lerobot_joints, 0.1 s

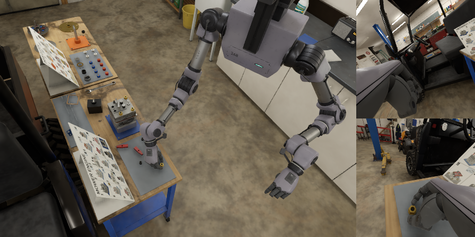R joints 18 1 56 41 -57 -33, 490 -162 12, -24 35 -91, 91 41 -9, 15, tips 15 25 125, 22 66 125, 5 44 74, -11 40 66, -27 38 59. L joints -24 41 123 23 -36 23, 436 359 270, 32 -14 -94, -94 9 -34, 0, tips 21 -44 80, 20 -47 125, 5 -44 74, -11 -40 66, -27 -37 60. Torso joints 671. Base. Camera 1035 189 1256, -55 -29 -78, -56 83 9
{"right_j1.pos": 17.6, "right_j2.pos": 1.4, "right_j3.pos": 55.8, "right_j4.pos": 40.6, "right_j5.pos": -56.6, "right_j6.pos": -33.1, "right_grip.pos": 15, "right_thumb_x.pos": 14.7, "right_thumb_y.pos": 25.5, "right_thumb_z.pos": 124.6, "right_index_x.pos": 22.2, "right_index_y.pos": 66.3, "right_index_z.pos": 125.5, "right_middle_x.pos": 5.0, "right_middle_y.pos": 43.7, "right_middle_z.pos": 73.9, "right_ring_x.pos": -11.3, "right_ring_y.pos": 40.3, "right_ring_z.pos": 65.7, "right_little_x.pos": -27.0, "right_little_y.pos": 37.6, "right_little_z.pos": 59.3, "left_j1.pos": -24.5, "left_j2.pos": 41.0, "left_j3.pos": 123.2, "left_j4.pos": 23.2, "left_j5.pos": -35.7, "left_j6.pos": 23.2, "left_grip.pos": 0, "left_thumb_x.pos": 21.1, "left_thumb_y.pos": -44.3, "left_thumb_z.pos": 80.3, "left_index_x.pos": 20.4, "left_index_y.pos": -47.4, "left_index_z.pos": 124.6, "left_middle_x.pos": 5.0, "left_middle_y.pos": -43.5, "left_middle_z.pos": 74.1, "left_ring_x.pos": -11.3, "left_ring_y.pos": -40.2, "left_ring_z.pos": 66.1, "left_little_x.pos": -26.9, "left_little_y.pos": -37.2, "left_little_z.pos": 59.9, "t1.pos": 670.9, "forward.pos": 0.0, "left.pos": 0.0, "turn_left.pos": 0.0}

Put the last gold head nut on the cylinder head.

{"right_j1.pos": 17.6, "right_j2.pos": 1.4, "right_j3.pos": 55.7, "right_j4.pos": 40.4, "right_j5.pos": -56.5, "right_j6.pos": -33.0, "right_grip.pos": 6, "right_thumb_x.pos": 14.7, "right_thumb_y.pos": 32.9, "right_thumb_z.pos": 124.6, "right_index_x.pos": 21.2, "right_index_y.pos": 61.7, "right_index_z.pos": 125.5, "right_middle_x.pos": 5.0, "right_middle_y.pos": 43.7, "right_middle_z.pos": 74.0, "right_ring_x.pos": -11.5, "right_ring_y.pos": 40.2, "right_ring_z.pos": 65.8, "right_little_x.pos": -27.4, "right_little_y.pos": 37.9, "right_little_z.pos": 59.6, "left_j1.pos": -24.5, "left_j2.pos": 41.0, "left_j3.pos": 123.2, "left_j4.pos": 23.2, "left_j5.pos": -35.7, "left_j6.pos": 23.2, "left_grip.pos": 0, "left_thumb_x.pos": 21.1, "left_thumb_y.pos": -44.8, "left_thumb_z.pos": 80.7, "left_index_x.pos": 20.5, "left_index_y.pos": -47.3, "left_index_z.pos": 125.0, "left_middle_x.pos": 5.0, "left_middle_y.pos": -43.5, "left_middle_z.pos": 74.0, "left_ring_x.pos": -11.3, "left_ring_y.pos": -40.2, "left_ring_z.pos": 66.0, "left_little_x.pos": -27.0, "left_little_y.pos": -37.2, "left_little_z.pos": 59.8, "t1.pos": 670.8, "forward.pos": 0.0, "left.pos": 0.0, "turn_left.pos": 0.0}
